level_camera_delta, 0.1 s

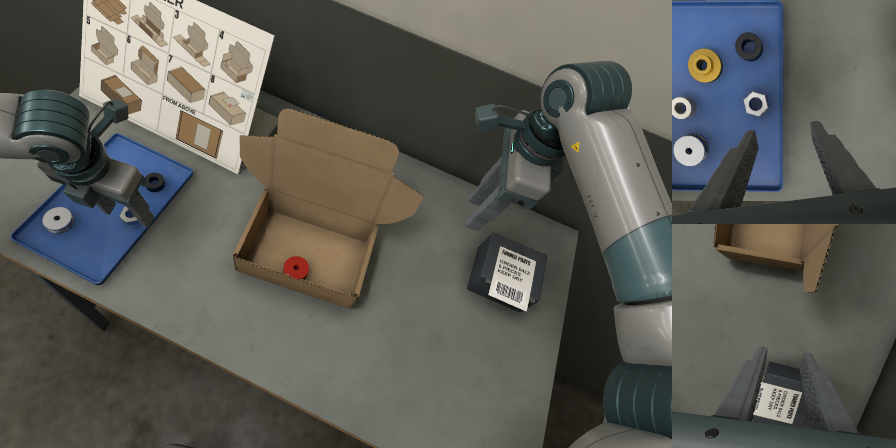R 313 570 370, -5 100 1, 27 0 96, 39. L -270 698 394, 4 99 13, 96 0 -28, 61. Camera 806, 12 86 49, 99 -14 0

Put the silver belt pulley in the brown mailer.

R500500500500500500500 L439506511500499500500
